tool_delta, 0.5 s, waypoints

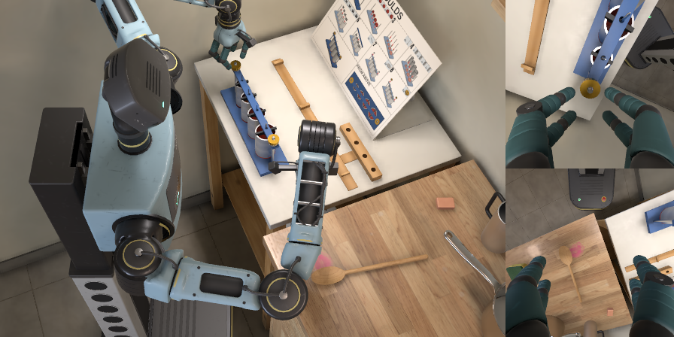R 128 1282 731, 0 100 0, -1 0 100, 112, tips 19 -66 131, 19 66 131, -19 66 131, -19 -66 131. L -55 1396 1234, 0 100 0, -69 0 -72, 38, tips 19 27 131, 19 -27 131, -19 -27 131, -19 26 131. Base. Camera 1550, 0 85 53, 100 0 0

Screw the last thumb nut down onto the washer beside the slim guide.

R500500500500500500500 L505514493500500415499t500500500i500500500m500500500r500501500 B500500500
